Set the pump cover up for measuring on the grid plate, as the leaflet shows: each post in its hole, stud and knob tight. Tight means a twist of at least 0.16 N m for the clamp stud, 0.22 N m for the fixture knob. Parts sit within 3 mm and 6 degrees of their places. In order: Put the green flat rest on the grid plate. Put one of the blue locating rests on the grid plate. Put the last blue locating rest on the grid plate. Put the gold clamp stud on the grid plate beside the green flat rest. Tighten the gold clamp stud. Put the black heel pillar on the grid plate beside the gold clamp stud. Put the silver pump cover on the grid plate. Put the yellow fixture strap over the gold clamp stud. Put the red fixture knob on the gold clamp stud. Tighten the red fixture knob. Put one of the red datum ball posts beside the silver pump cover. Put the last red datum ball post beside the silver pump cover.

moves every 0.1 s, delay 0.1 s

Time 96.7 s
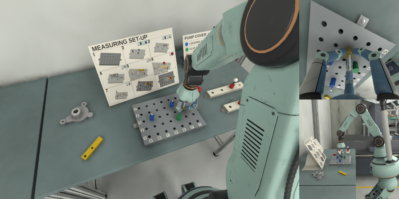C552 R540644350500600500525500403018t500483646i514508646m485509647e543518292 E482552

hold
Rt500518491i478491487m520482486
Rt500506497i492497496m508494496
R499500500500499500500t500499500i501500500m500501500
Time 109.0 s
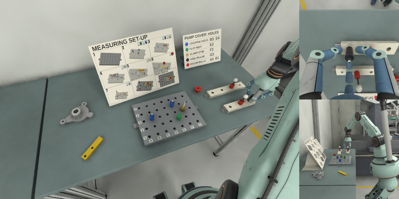C552 R629643366500600500402500519037t500473646i523513646m477514646e583537307 E482552

Rt500505500i496498500m504497500
hold
Rt500505500i496498500m504498500
Rt500505500i496498500m504498500
Rt500504500i496498500m504498500
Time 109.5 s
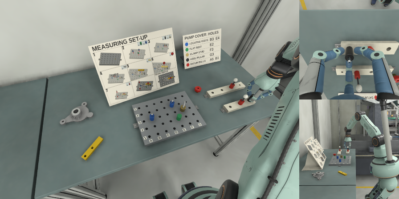C552 R629643366500600500402500519027t500479646i519511646m481511646e583537307 E482552

Rt500504500i496498500m504498500
Rt500504500i496498500m504497500
Rt500504500i496498500m502499500
Rt500501500i499499499m502499499
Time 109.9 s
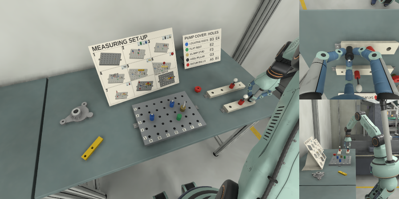C552 R629643366500600500402500519019t500483647i516509647m484509647e583537307 E482552

Rt500505497i493495496m509495495
Rt500509495i487492493m514492492
Ri488494494m512493494
R500495500t500508496
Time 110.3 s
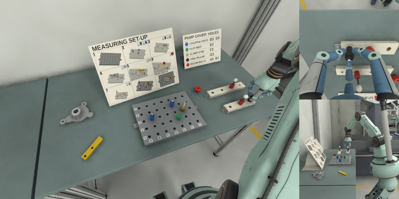C552 R629643366500600500402500519017t500484646i515508646m486508646e583537307 E482552

R500487500
R499476500501499499500
R496468499502498498500
R488462497506496496500
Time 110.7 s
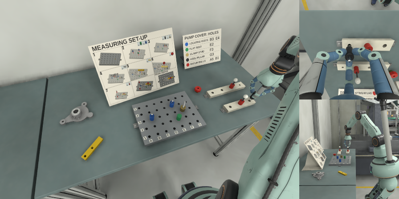C552 R629636366501600501402501518017t500485646i515508646m485508646e581534305 E482552

R479458496510495493500
R468460494515494491500
R458465492518492489500
R451472490519491489500
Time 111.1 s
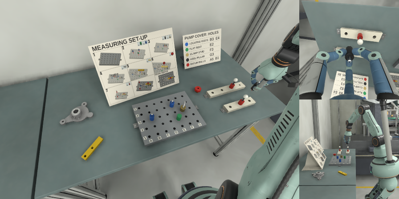C552 R618619364511597520401509510017t500485646i515508646m485508646e569520292 E482552

R447479490518491491500t500508496i488494494m512493494
R446486491514491494500t500509496i486493493m514492493
R445492491508491498500i488494494m512493494
R444497492501490502500i486493493m513492493
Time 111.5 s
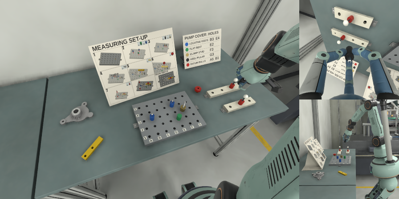C552 R595610361518587545402520500016t500485646i514508646m486508646e551509270 E482552

R444502493494490504500t500511495i485492492m515492492
R445508494487490506500i484492491m516491491
R446514494481490507500
R451520496478492506500
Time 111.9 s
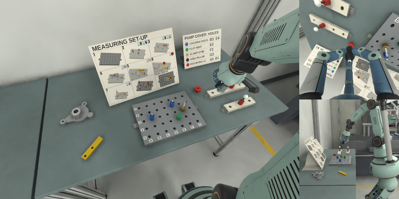C552 R570612357507593536402514484016t500485646i514508646m486508646e546507262 E482552

R457525497478493504500
R465530498481493503500
R474532498485494502500
R484531499490496501500
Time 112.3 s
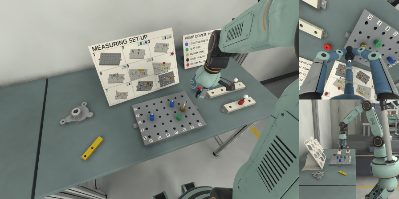C552 R553624354501600508404503471016t500485646i514508646m486508646e547511276 E482552

R491528499494497501500
R496524499497498501500t500507496i489495494m511494494
R499519500
R500512500
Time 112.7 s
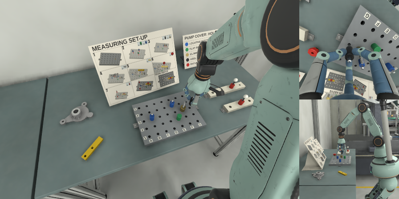C552 R549635353500600500406500467017t500484646i514508646m485508646e546516287 E482552

Rt500508497
hold
R500500500
hold
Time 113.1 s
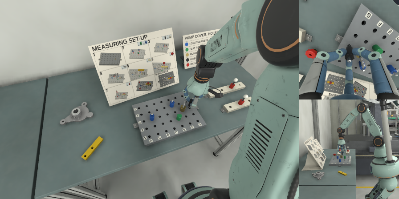C552 R549637353500600500406500467017t500484646i514508646m485508646e546517289 E482552

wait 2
R500502500
R501504500
R501505500
R500505500
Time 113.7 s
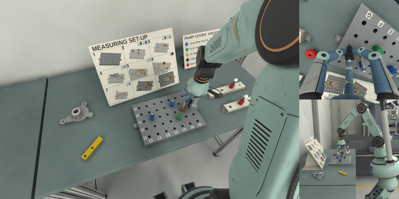C552 R549638353500600500406500467017t500484646i514508646m485508646e546517290 E482552

R500505500
R500505500
R500505500
R500505500
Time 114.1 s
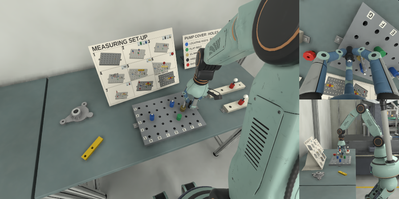C552 R549641354500600500406500467017t500484646i514508646m485508646e546518291 E482552

R500505500
R500505500
hold
hold
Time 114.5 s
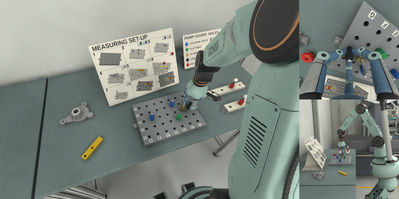C552 R549643354500600500406500467017t500485646i514508646m485508646e546518293 E482552

R500500500t500509496i487494494m513493494
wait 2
Rm513493493
Rt500507497i490495495m511495495
R500501500t500503499i496498498m504498498
Rt500499500i501500500m499500500
Rt500497500i502501500m497501500
Rt500495500i504502500m496502500
Rt500483500i514508500m487508500
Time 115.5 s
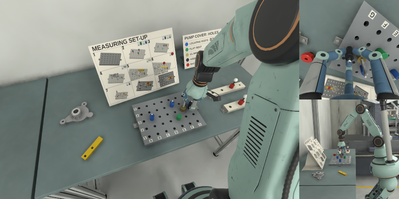C552 R549643354500600500406500467021t500482646i516509646m483509647e546518293 E482552

Rt500482500i516509500m485509500
Rt500486500i512507500m488507500
hold
hold
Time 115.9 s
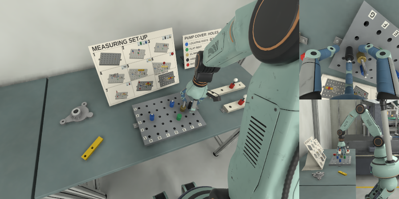C552 R549643354500600500406500467055t500464646i530517646m469517647e546519293 E482552

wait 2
R500499500
R500492500
R500483500
R498473500
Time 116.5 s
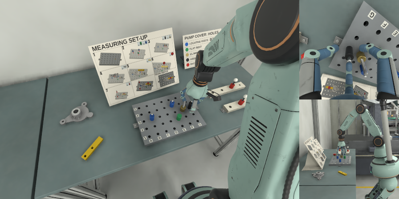C552 R549642353500600500406500467057t500463646i531518646m468518647e546518292 E482552

R494467499
R479466498503502500500
R463469498507503501500
R451475496510503503500
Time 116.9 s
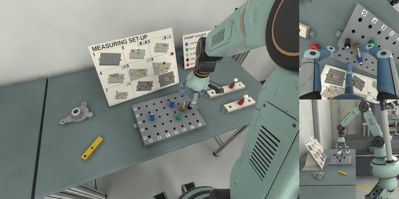C552 R545628353500600503405501468057t500463646i531518646m468518647e545513282 E482552

R445481495513503505500
R443487495515504507500
R443491495515504509500
R442493495514504512500
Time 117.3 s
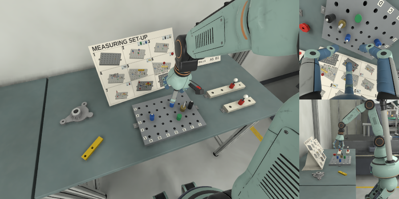C552 R522619352495598522404501474057t500463646i531518646m468518647e543509269 E482552

R443495495513504513500
R442497496510503513500
R441499496506502513500
R441501496501503512500
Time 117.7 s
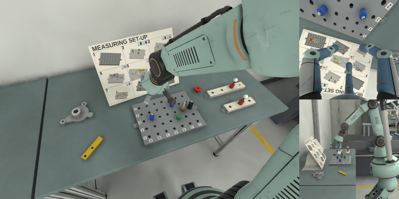C552 R496617350481590540403489478057t500463646i531518646m468518647e542508265 E482552

R441502496497503510500
R440503497493503506500
R439504498490503503500
R440506498488503500500
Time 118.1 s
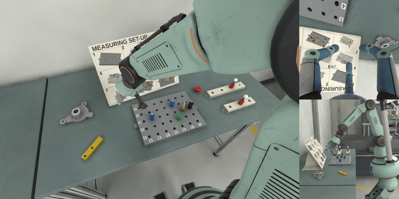C552 R470617349472588539404476484057t500463646i531518646m468518647e535511272 E482552

R440508498486503497500
R440510498485503493500
R440511498485503491500
R442514498487504491500
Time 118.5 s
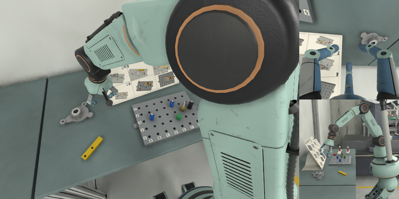C552 R444620347479595521402480494057t500463646i531518646m468518647e517521284 E482552

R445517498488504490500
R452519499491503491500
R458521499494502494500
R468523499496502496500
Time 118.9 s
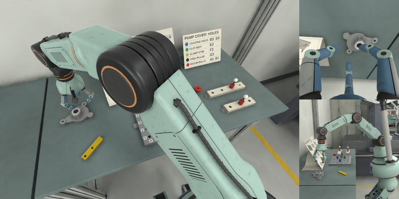C552 R421627345495600504400495502057t500463646i531518646m468518647e493543294 E482552

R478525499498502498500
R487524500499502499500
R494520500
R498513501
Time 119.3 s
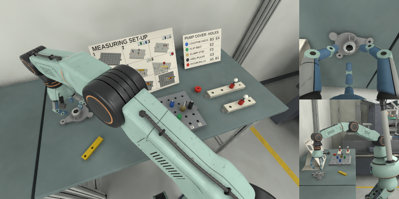C552 R411637345501600500400501506057t500463646i531518646m468518647e482560297 E482552

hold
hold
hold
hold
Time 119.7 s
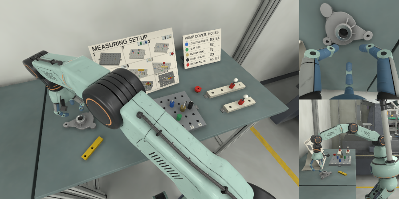C552 R410640345500600500400500506057t500463646i531518646m468518647e481562298 E482552

hold
R509497491500508500500
R518495482500517500500
R521492478500521500500
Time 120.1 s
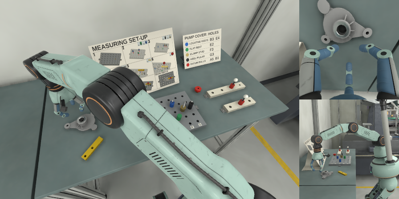C552 R412640343500600500401500511057t500463646i531518646m468518647e483559297 E482552

R520494479500521500500
R514501485500515500500
R508507492499508500500
R504506497
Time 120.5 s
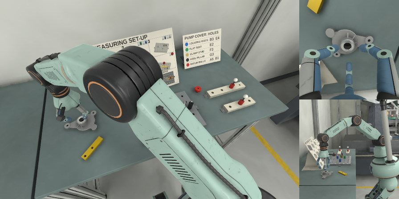C552 R420639335500600501408499538057t500463646i531518646m468518647e489545292 E482552

hold
hold
hold
R500510500
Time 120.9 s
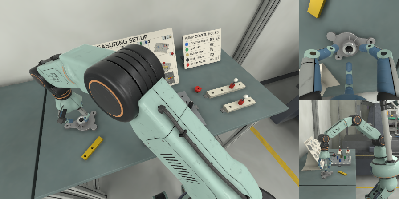C552 R421640334500600500409500541057t500463646i531518646m468518647e490545292 E482552

R500519500
R500519500
R500514500
R500507500
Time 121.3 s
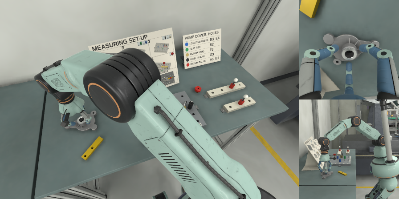C552 R421647334500600500409500540057t500463646i531518646m468518647e488547293 E482552

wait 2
R500500500
Rt500505500i496498500m505498500
hold
Rm504498500
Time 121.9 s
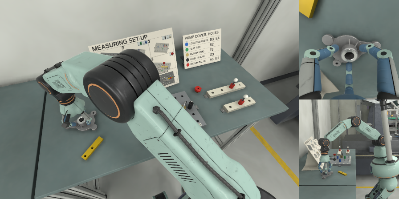C552 R421648334500600500409500540053t500466646i530517646m470517647e488548294 E482552

Rt500504500i496498500m504497500
Rt500504500i496498500m504497500
Rt500504500i496498500m504497500
Rt500504500i496498500m504498500
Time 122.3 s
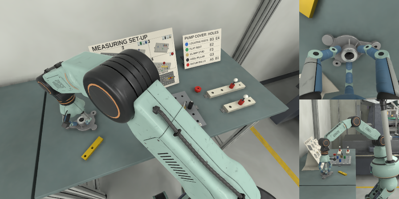C552 R421648334500600500409500540044t500470646i526515646m474515647e488548294 E482552

Rt500502500i501500500m505498500
Rt500506498i493496497m508496497
Rt500517493i479487490m521488489
Rt500521490i473484485m526485484
Rt500520491i474485486m525485485
R500498500m525486486
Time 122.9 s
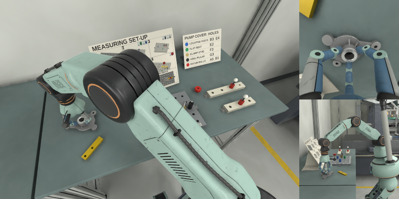C552 R421648334500600500409500540036t500474646i523514646m478513646e488548294 E482552

R500491500
R501483500
R507475500502500501500
R515470501503500503500t500522490i472484484m528484483
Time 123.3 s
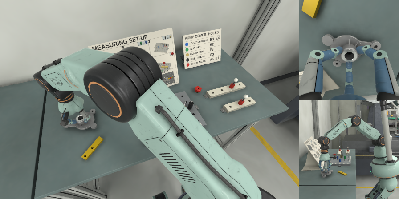C552 R422642334499600501409499540036t500474646i523514646m478513646e491544292 E482552

R529468502505500507500t500525488i469482481m531482480
R541471502508500510500t500528485i466480477m533480476
R549474502512499513500
R553479503514499513500
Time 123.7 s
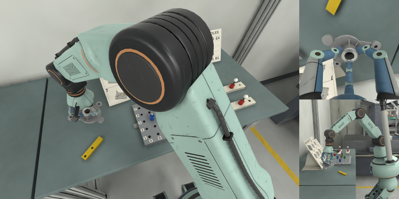C552 R435631335487599511409484539036t500474646i523513646m478513646e503530288 E482552

R556484503514500512500t500527486m533481477
R556488502512500509500
R557490503510499504500
R556491504506500499500
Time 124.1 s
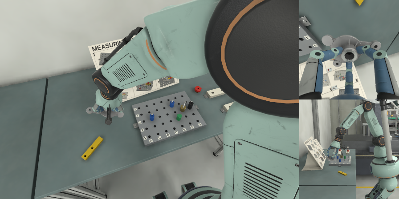C552 R459624337470591529414461533036t500474646i523513646m478513646e527514276 E482552

R555493505501501494500
R555495506496500489500
R555497506491500487500
R553498506487500486500
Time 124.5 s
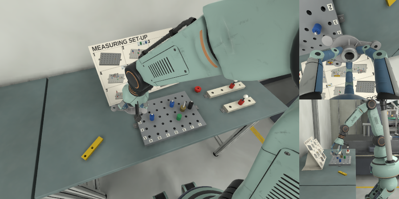C552 R484622340479593529410470532036t500474646i523513646m478513646e538509268 E482552

R550500506485500487500
R547503506485500489500
R542505506488499491500
R537506505491499494500
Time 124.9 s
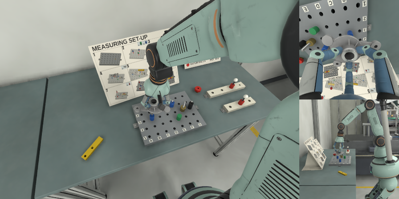C552 R506623341495599509407492535036t500474646i523513646m478513646e540510271 E482552

R530508503493500496500
R524511502496500497500
R513514502498500498500
R505514501
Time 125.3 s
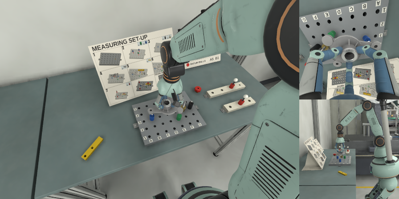C552 R518627343500600501406499535036t500474646i523513646m478513646e540512276 E482552

R500508500
R500502500
R500499500
Ri465481477m532479477
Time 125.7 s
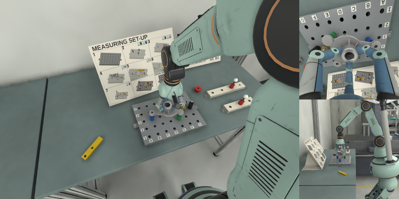C552 R519630343500600500406500535036t500474646i523513646m478513646e539513279 E482552

hold
hold
hold
R499499500
hold
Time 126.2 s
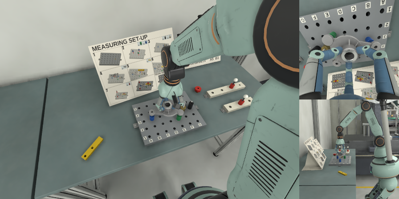C552 R519630343500600500406500535036t500474646i523514646m478512646e539513279 E482552

hold
hold
R501500500
R501502501
R501504501i467481478m533481477
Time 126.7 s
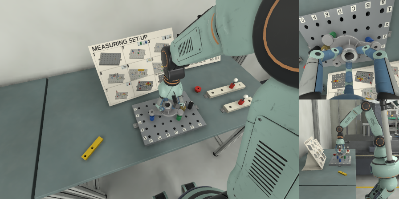C552 R519631343500600500406500535036t500474646i523514646m478512646e539513279 E482552

R501504500
R501505500
R500505500
R500504500
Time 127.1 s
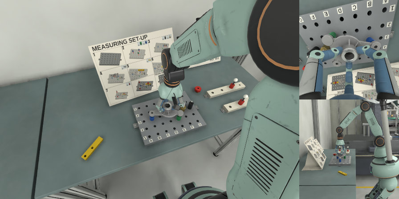C552 R519633343500600500406500535036t500474646i523514646m478512646e539513280 E482552

R500504500
R500504500
R500504499
R500503499
